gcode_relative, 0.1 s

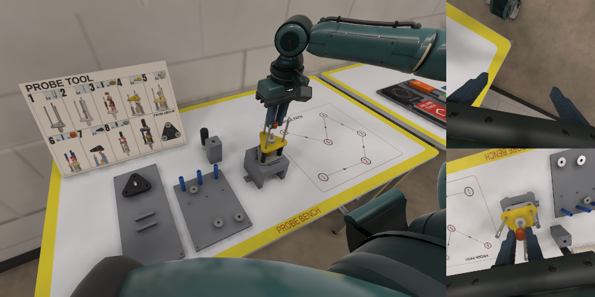R 430 -345 1017, 0 0 -100, 1 100 0, 18. L 278 360 967, 0 -1 -100, -29 96 0, 110. Base. Head -26 46. Camera 102 -35 1359, 63 -30 -72, -43 -90 0

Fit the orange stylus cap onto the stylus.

T1 G91 G1 X0.2 Y0.1 Z-4.5 A0.0 B0.0 C0.0 S0.5
